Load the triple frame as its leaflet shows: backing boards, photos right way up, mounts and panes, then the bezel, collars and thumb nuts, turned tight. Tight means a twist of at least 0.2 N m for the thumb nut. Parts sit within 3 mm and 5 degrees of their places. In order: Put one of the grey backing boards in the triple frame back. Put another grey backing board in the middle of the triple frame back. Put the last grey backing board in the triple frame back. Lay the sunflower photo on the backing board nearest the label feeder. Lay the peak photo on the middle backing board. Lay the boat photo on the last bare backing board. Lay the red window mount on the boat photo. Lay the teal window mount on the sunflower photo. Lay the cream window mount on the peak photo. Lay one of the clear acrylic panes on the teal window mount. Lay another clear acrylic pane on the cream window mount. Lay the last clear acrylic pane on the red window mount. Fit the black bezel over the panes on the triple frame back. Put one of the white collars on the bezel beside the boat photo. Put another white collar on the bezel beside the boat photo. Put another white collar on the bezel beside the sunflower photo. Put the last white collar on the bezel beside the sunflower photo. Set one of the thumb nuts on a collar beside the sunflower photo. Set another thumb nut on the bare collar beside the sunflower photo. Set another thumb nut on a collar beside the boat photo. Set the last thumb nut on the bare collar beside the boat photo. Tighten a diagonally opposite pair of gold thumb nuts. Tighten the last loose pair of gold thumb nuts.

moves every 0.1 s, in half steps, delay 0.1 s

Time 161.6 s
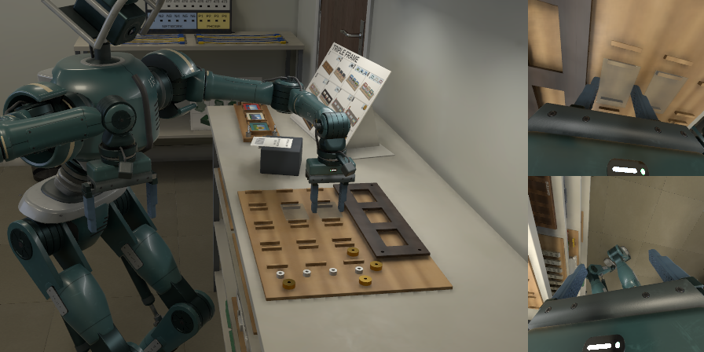C523 R433646531500600500416500446110e369601499 L545674607499600502401500483056e520622678

L486400537
L481412562500500500500
L481434583
L477464596499500498500
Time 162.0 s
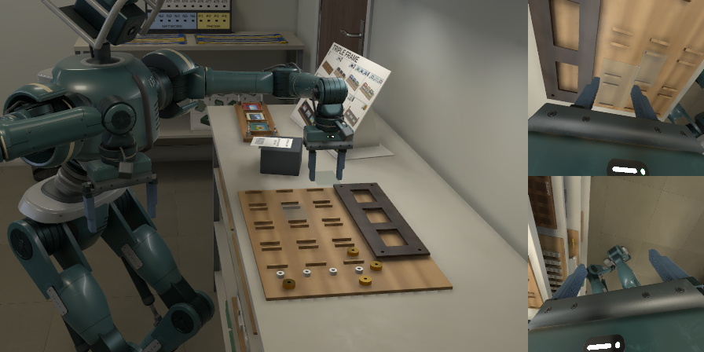C523 R433646531500600500416500446110e369601499 L542655614500600502401500483056e519614684

L473482603
L470494605499502498500
L472496605
L471500606500500500500
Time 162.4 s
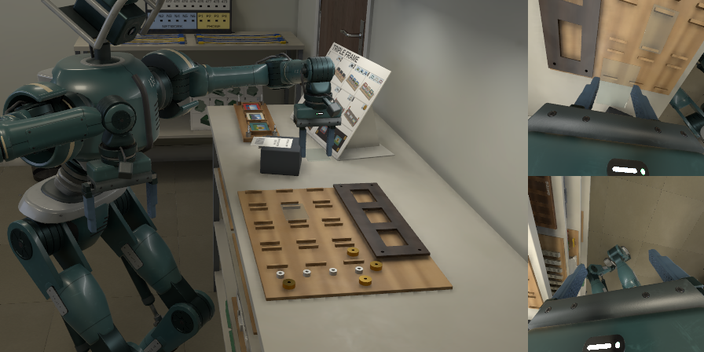C523 R433646531500600500416500446110e369601499 L537649635502600501401502484056e513613705

L468502606500500500500
L467504604
L470502605499500498500
L473502607
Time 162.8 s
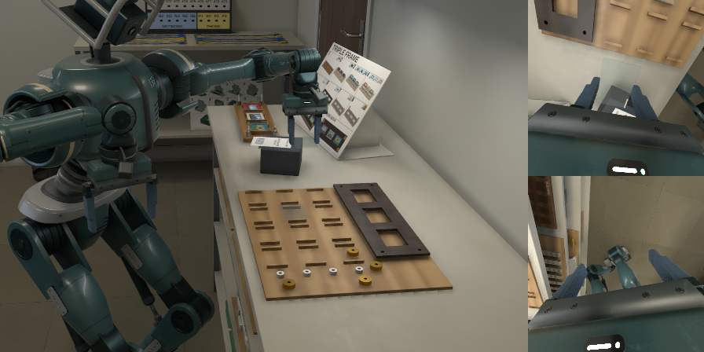C523 R433646531500600500416500446110e369601499 L531649657503600500401503484056e500613725

L474500612
L472500613502500499500e397498566
L469502612501502497500e391502558
L467502613e390502545
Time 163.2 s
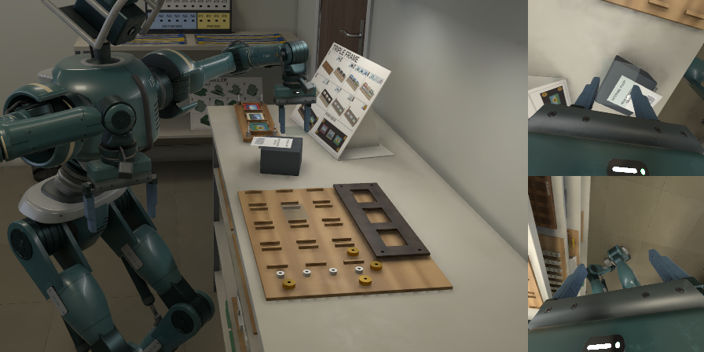C523 R433646531500600500416500446110e369602499 L526649680504600500401504484056e480612741

L467500613499500498500e390504536
L468500610
L469500607499500498500
L472500604
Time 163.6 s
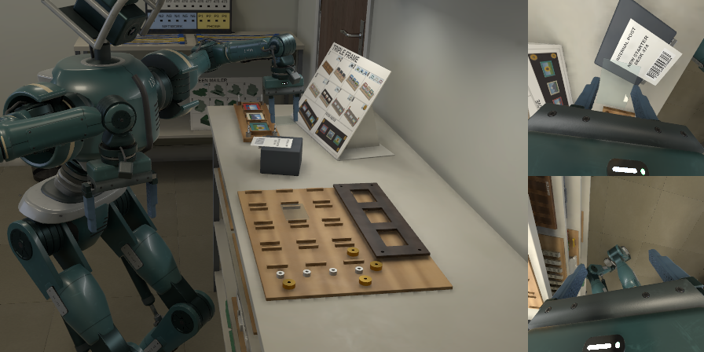C523 R433646531500600500416500446110e369601499 L519650704506600499401506484056e457613749

L476498604e422488503
L476498604501500497500e425486499
L472502605e436492495
L471504606501500497500e447502494
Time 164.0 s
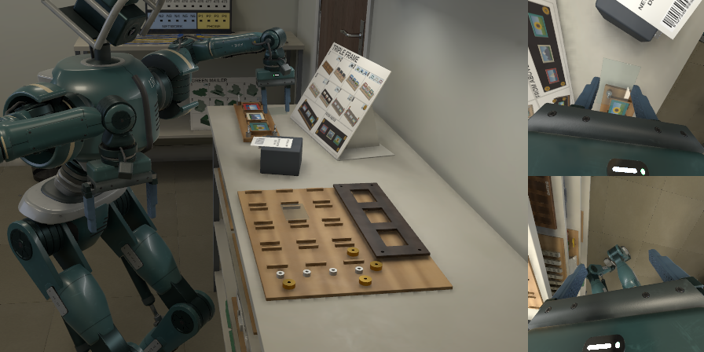C523 R433646531500600500416500446110e369602499 L514649726507600498401507485056e440611750

L470506609e456504494
L467504608499500498500e460508494
L464502607
L465500609501500497500
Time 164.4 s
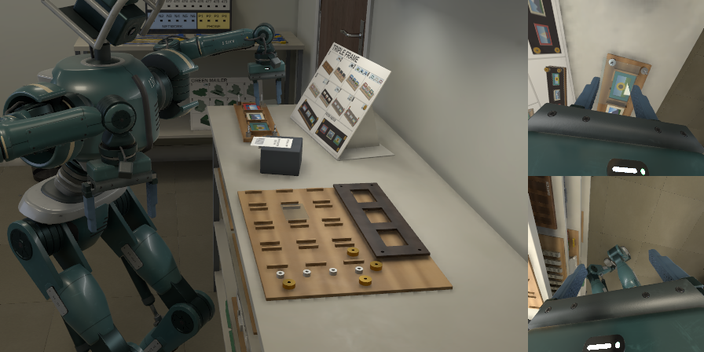C523 R433646531500600500416500446110e369601499 L508650748508600497401508485056e429612749

L468502610
L475508597501502497500
L480518581e503508501
L486532562e504516503
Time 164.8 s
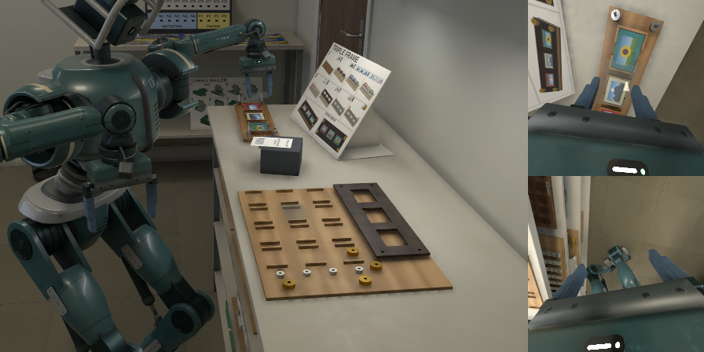C523 R433646531500600500416500446110e369601499 L501651771510599496402509485056e426612749

L489544547
L492556532
L494562519
L496560509
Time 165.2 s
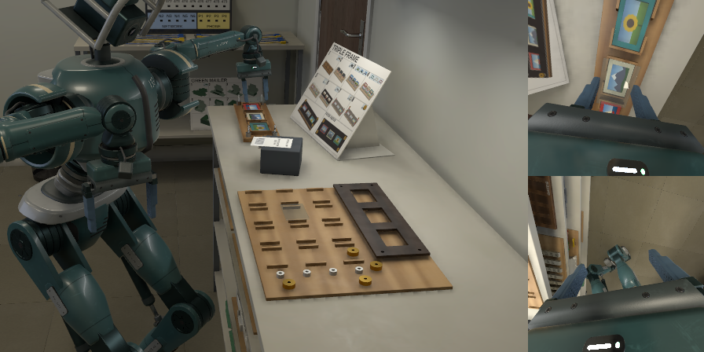C523 R433646531500600500416500446110e369602499 L499660781510599497402510486056e427615749

L496550505
L496530502
hold
hold
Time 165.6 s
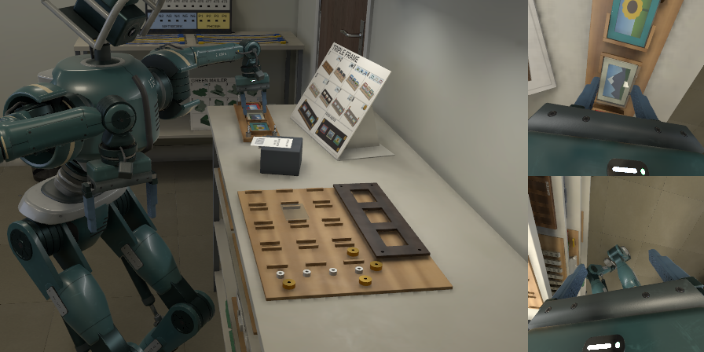C523 R433646531500600500416500446110e369602499 L498670783510599497402510486056e426618748

hold
L502500499
L504502498499498498500
L504506500
L503508501500500500500e502510499
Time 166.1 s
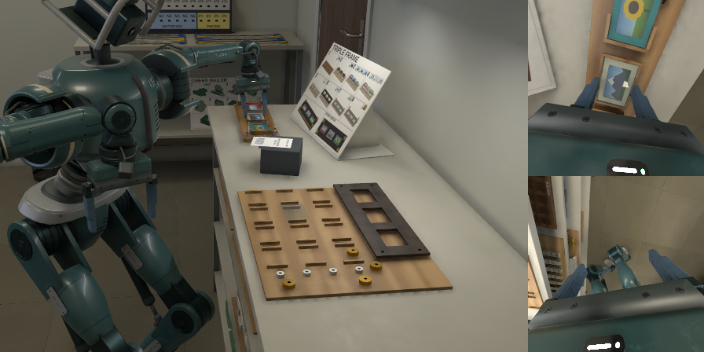C523 R433646531500600500416500446110e369602499 L498671783511599497402511485056e426619748

L502508504504500503500
L502506504506500503500
L498506501508500507500
L497506499507500512500
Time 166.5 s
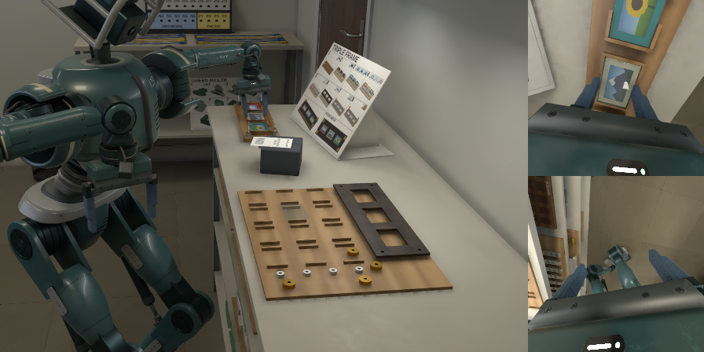C523 R433646531500600500416500446110e369601499 L499672783509600500402509485056e427620749

L499506498503500514500
L501504497500500513500
hold
L500502500499500503500
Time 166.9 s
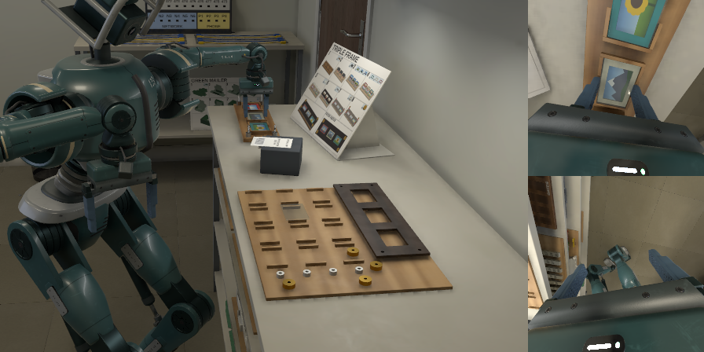C523 R433646531500600500416500446110e369601499 L498673783500600503401500485056e430617749

hold
hold
L502502499500500500514
L502500499500500500508
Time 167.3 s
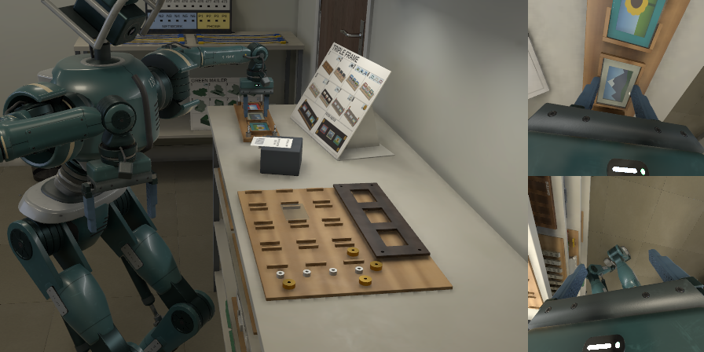C523 R433646531500600500416500446110e369601499 L498673783499600502401500485057e431617749

L499502498
hold
L500496500
L500470500
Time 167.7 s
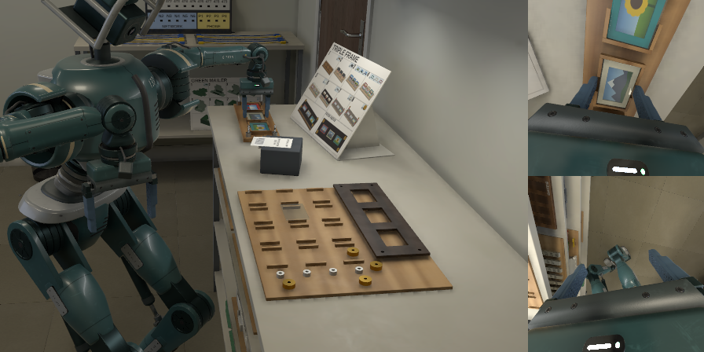C523 R433646531500600500416500446110e369601499 L498673783499600502401500485064e431617749

L501440497e501482502
L507416483e504476500
Re500500500 L512408464500500500508e504474500
L517422439e499472498
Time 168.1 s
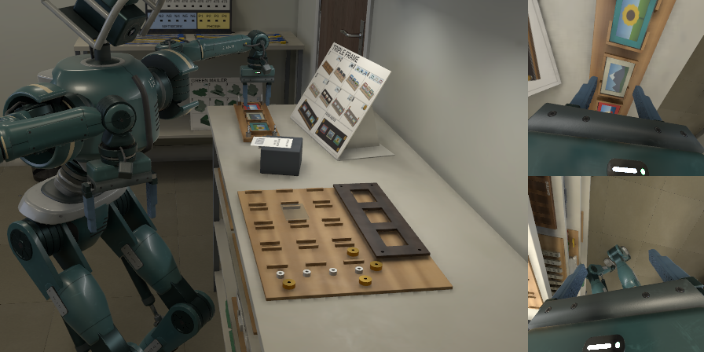C523 R433646531500600500416500446110e369602499 L499660781500600502401500485064e431613749

L518444415e494462497
L519470399
L520488394497498499500
L521502391
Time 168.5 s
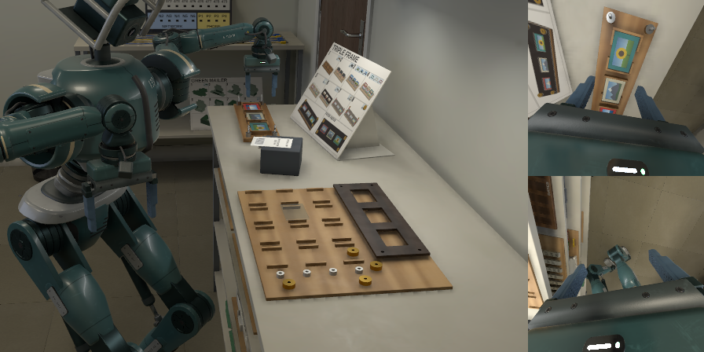C523 R433646531500600500416500446110e369602499 L503649762499600503401500485072e430607749

L524504388
L524504388
L524502388e537504505
L524502392e544506506
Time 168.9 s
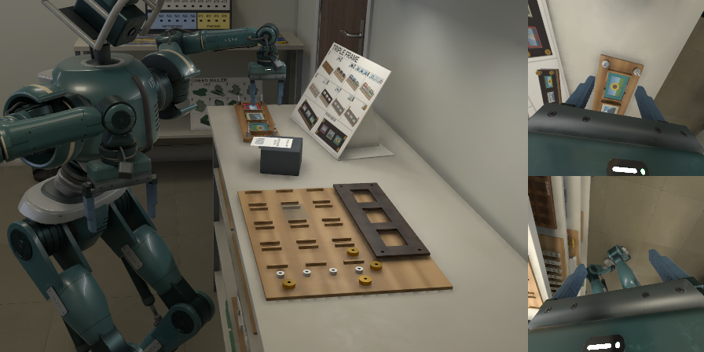C523 R433646531500600500416500446110e369602499 L507650739500600502401500484072e432606749

L528502395e555502505
L529500398e569502502
L531498397
L529498394
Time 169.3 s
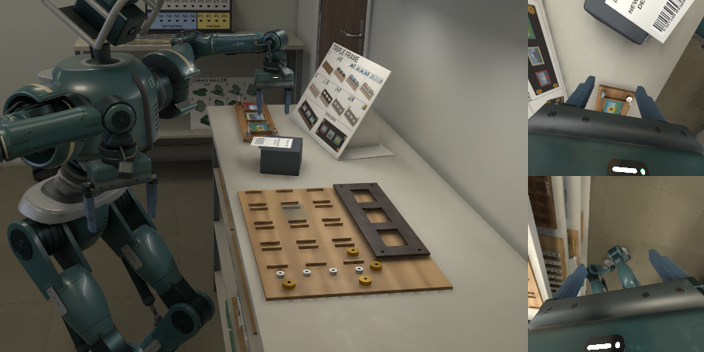C523 R433646531500600500416500446110e369601499 L513650717500600502401500484072e444607750

L526498388
L522496388
L521498387
L518500390500498500500
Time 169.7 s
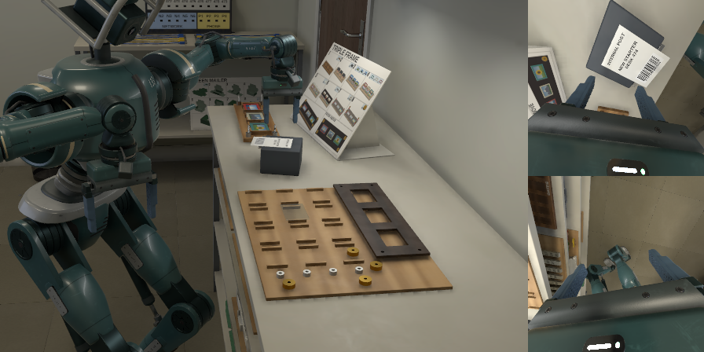C523 R433646531500600500416500446110e369601499 L518649694500600502401500485072e463607747

L517502391
L514502390
L512504387
L510502388
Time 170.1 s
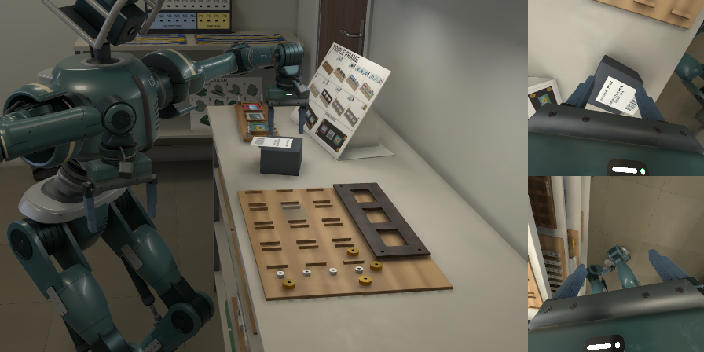C523 R433646531500600500416500446110e369601499 L521650671500600502401500484072e485612738

L510500391e590518418
L511500390e582510408
L510500388e573506404
L508500384e565496402
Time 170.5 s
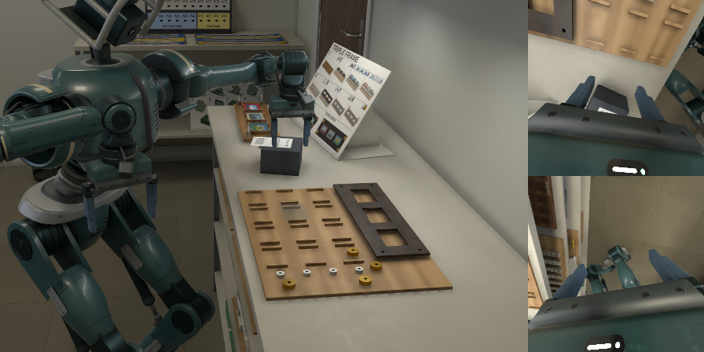C523 R433646531500600500416500446110e369602499 L522650647500600502401500484072e504616720

L508498384e555482403
Re500498500 L509500389e543478402
L508506392e532472408
L506520397e525484407
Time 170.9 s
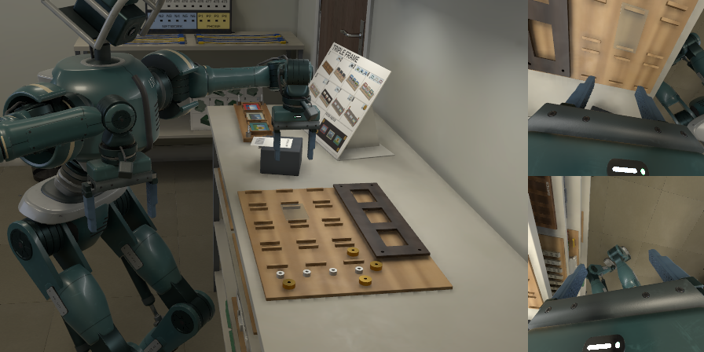C523 R433646531500600500416500446110e369601499 L524650624499600503401500484072e516613698

L505536404e518500415
L505564425498498501500
L504584448
L504582473
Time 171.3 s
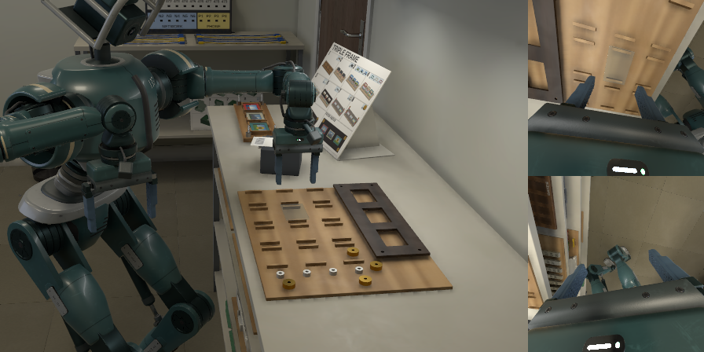C523 R433646531500600500416500446110e369601499 L524659605499600502402499483072e520613680

L502564492
L500534500
hold
L500502500
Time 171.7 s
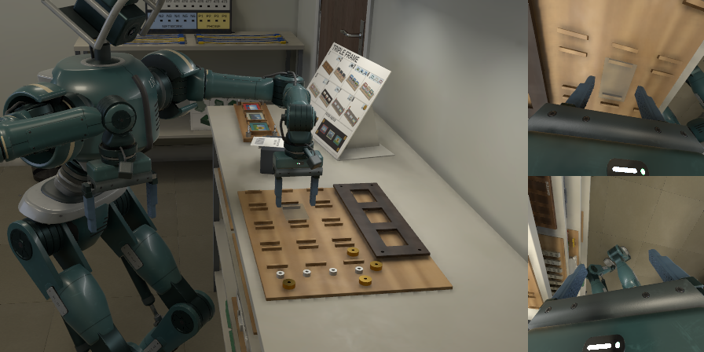C523 R433646531500600500416500446110e369601499 L525670603499600502402499483072e520619678

hold
hold
hold
L499516503500502500500
L500532504
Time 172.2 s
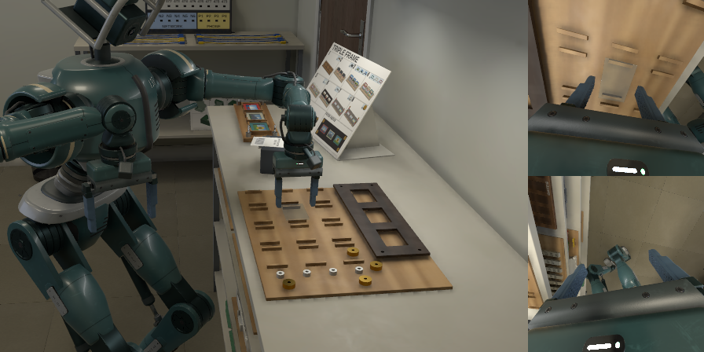C523 R433646531500600500416500446110e369601499 L525670603499600502402499483072e520619678

L500530504
L499516503
hold
hold
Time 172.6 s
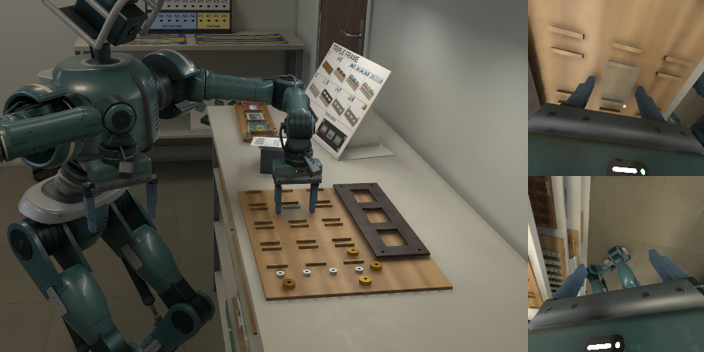C523 R433646531500600500416500446110e369601499 L524676604499600502401499484072e520621679

hold
L500500500500500500475
hold
hold
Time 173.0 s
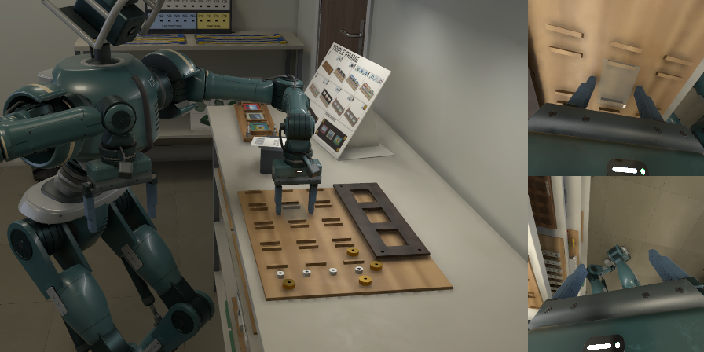C523 R433646531500600500416500446110e369601499 L524676604499600502401499484065e519621679

hold
hold
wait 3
L501468502
L502436508
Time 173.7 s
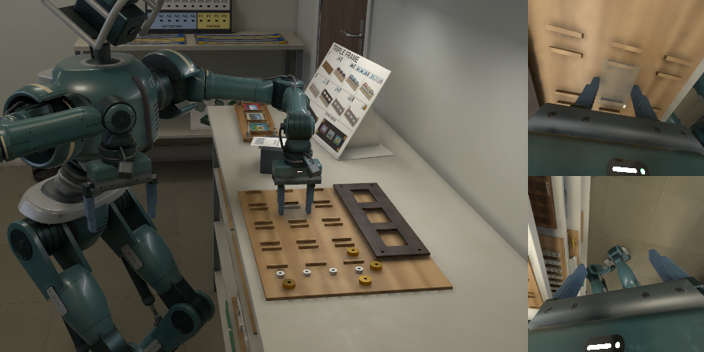C523 R433646531500600500416500446110e369601499 L524676604499600502401499484056e519621679

L498408522
L491402539
L489412560
L489434581499500498500
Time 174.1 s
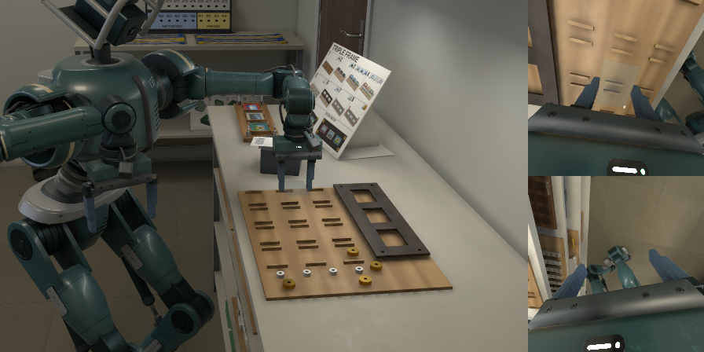C523 R433646531500600500416500446110e369601499 L524659608500600501401500484056e519614683

L491462598
L494482608
L495492614502500499500
L493498615501502497500
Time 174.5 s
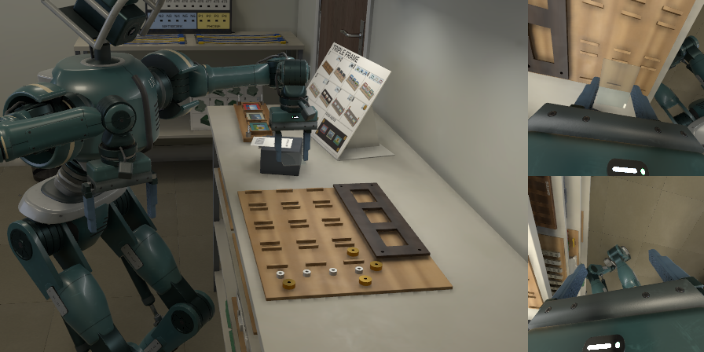C523 R433646531500600500416500446110e369601499 L522649627501600500401501483056e515611701

L492502613
L492504613
L491502611500500500500
L490500609
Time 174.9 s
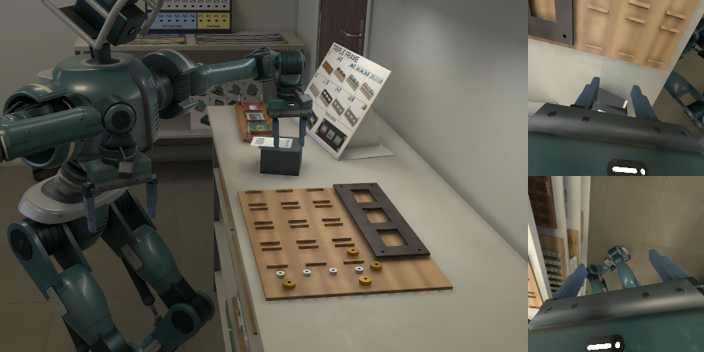C523 R433646531500600500416500446110e369601499 L521649651502600500401502484056e502612723

L489498610501500497500
L487496611
L487498611e396502560
L487500611500500500500e397506548
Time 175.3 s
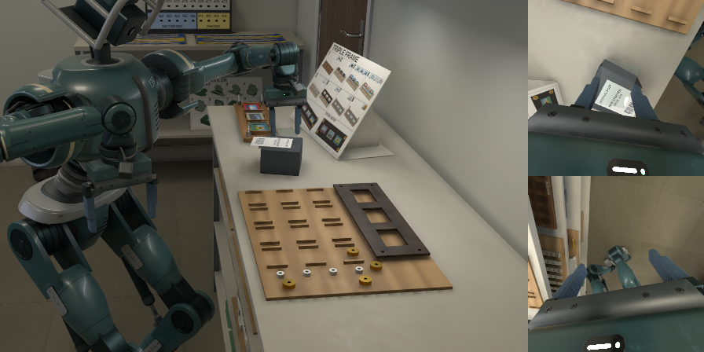C523 R433646531500600500416500446110e369601499 L519649674504600500401504484056e482612740

L487500611499500498500e398510539
L485498612e400510529
L482500611e399498520
L480502611501500497500e402484512
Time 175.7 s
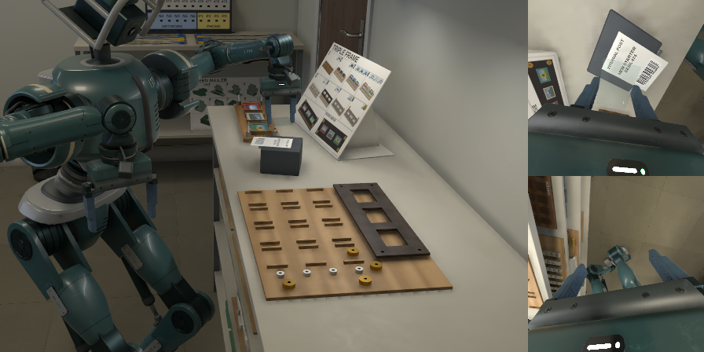C523 R433646531500600500416500446110e369602499 L517649698505600499401505485056e460614748

L479500613e404476506
L479498613e419480500
L478500612499500498500
L474500613
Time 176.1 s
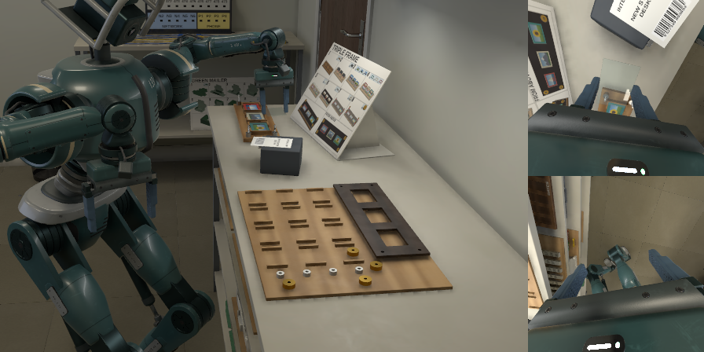C523 R433646531500600500416500446110e369601499 L513649722506600499401506485056e441610750

L474500613
L475500611501500497500e468506495
L475502611e475506495
L474502612e485502497
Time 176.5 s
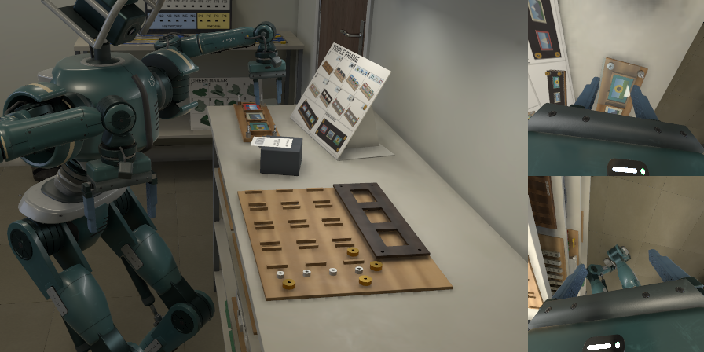C523 R433646531500600500416500446110e369601499 L508649745507600498401507485056e430610749

L474500612e490502498
L475500611501502497500
L479502609
L482504607
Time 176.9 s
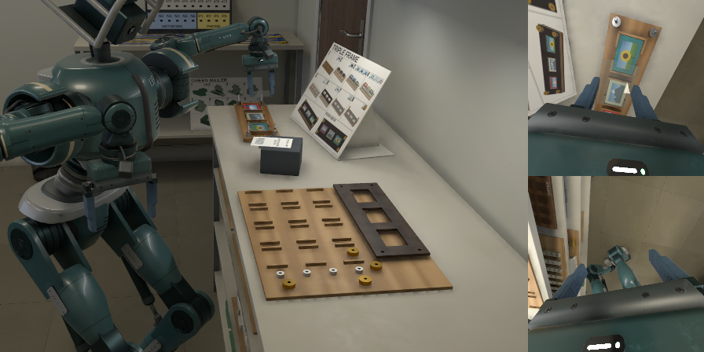C523 R433646531500600500416500446110e369601499 L503649769509600497401508485056e428611749

L484502606502500499500
L482504607501500497500
L480510599e548498506
L483518586501500497500e553502506
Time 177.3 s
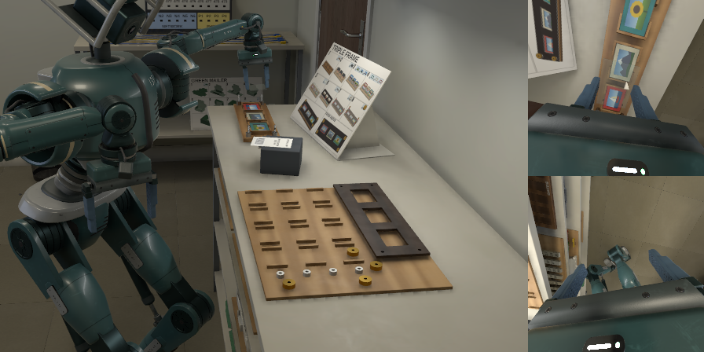C523 R433646531500600500416500446110e369601499 L499650792510599497402509485056e434609750

L488534567e550512505
L492546552e542512502
L497558536e533518503
L497562524e524524503
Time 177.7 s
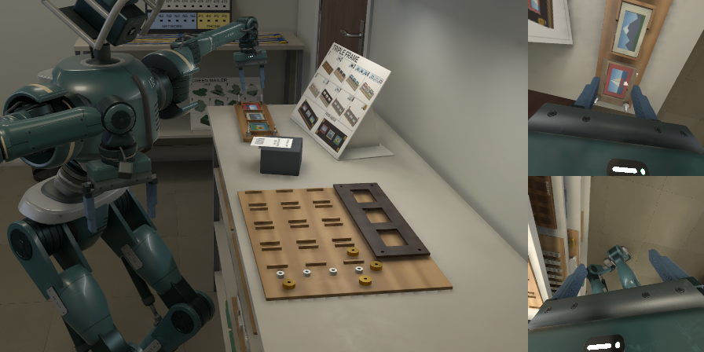C523 R433646531500600500416500446110e369602499 L496656807511599496402511485056e444611750

L499560512
L500550504
L500530500
hold
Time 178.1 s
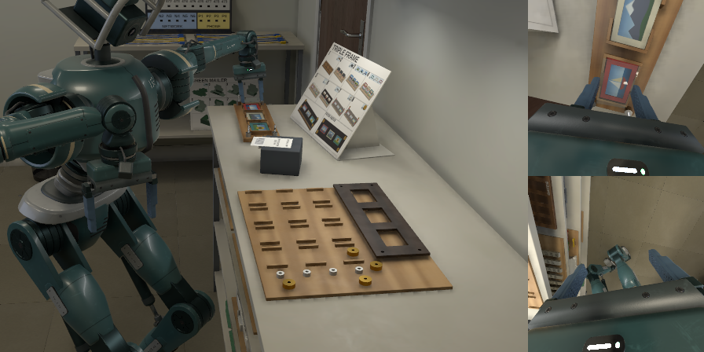C523 R433646531500600500416500446110e369602499 L495668810511599497402511485056e447616750

L500500500
hold
hold
L501502502
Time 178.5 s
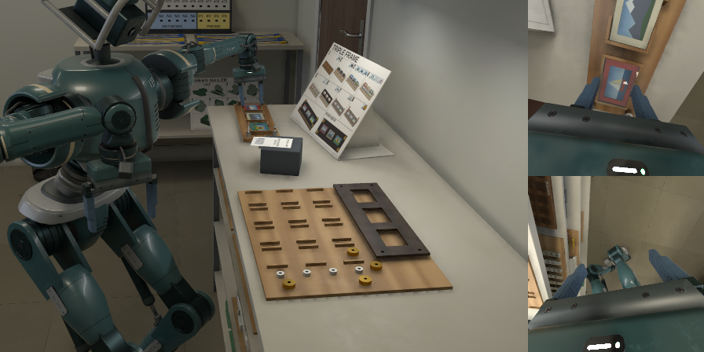C523 R433646531500600500416500446110e369602499 L495670810511599497402511485056e447616750

L501504502
L501508502
L501508502
L499506503503500501500
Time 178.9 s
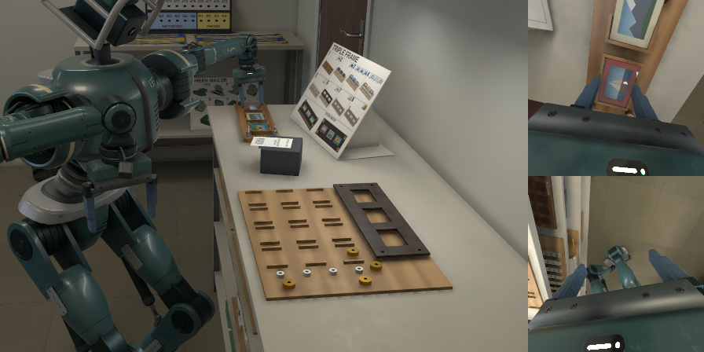C523 R433646531500600500416500446110e369602499 L495671811511599497402511485056e447617750

L499504503506500503500
L498506501509500509500
L497506499508500514500
L497504499503500514500
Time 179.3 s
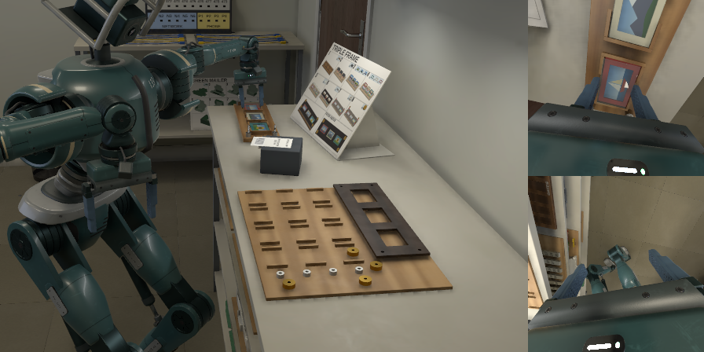C523 R433646531500600500416500446110e369602499 L495672811507600502401507486056e446617750

L500502500499500512500
L502502499499500507500
hold
L500500500
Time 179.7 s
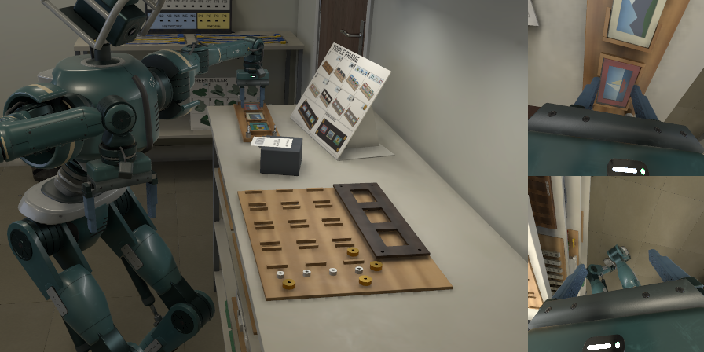C523 R433646531500600500416500446110e369602499 L495673811500600502401500486056e450616750

hold
L500500500500500500515
L500500500500500500508
hold
hold
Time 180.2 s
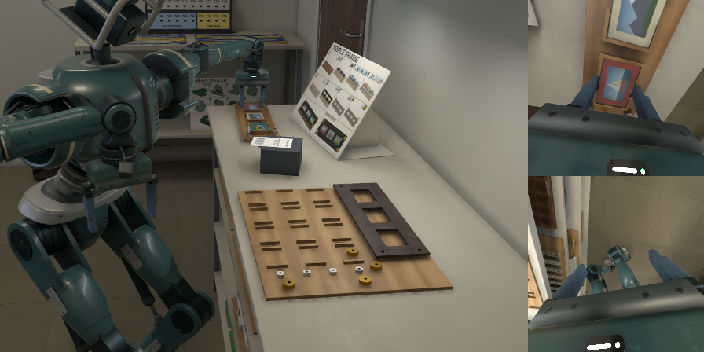C523 R433646531500600500416500446110e369602499 L495673811500600502401500486064e450616750

L502494499
L504470498
L505442497
L510418481
